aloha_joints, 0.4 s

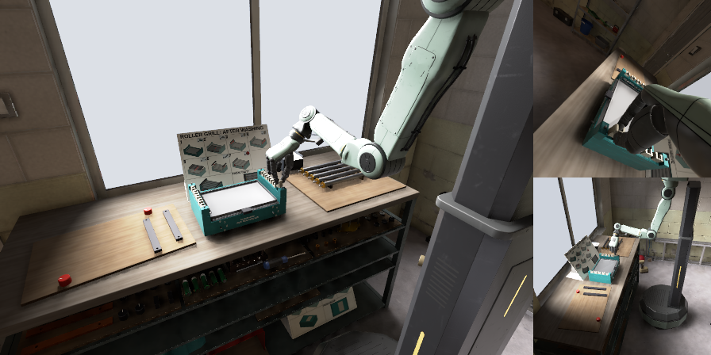R joints -4 11 92 39 -95 -77, 526 166 145, 2 4 -100, 6 100 5, 0, tips 18 40 149, 22 63 150, 8 53 81, -13 50 72. Torso joints 767. Base. Camera -350 574 633, 83 -34 -44, -38 -92 -1
[-0.070, 0.191, 1.609, 0.685, -1.655, -1.337, 0.00, 0.018, 0.040, 0.149, 0.022, 0.063, 0.150, 0.008, 0.053, 0.081, -0.013, 0.050, 0.072, 0.767, 0.000, 0.000, 0.000]

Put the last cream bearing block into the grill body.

[-0.043, 0.143, 1.639, 0.725, -1.576, -1.305, 0.00, 0.019, 0.044, 0.147, 0.022, 0.060, 0.149, 0.008, 0.053, 0.081, -0.013, 0.050, 0.072, 0.767, 0.000, 0.000, 0.000]
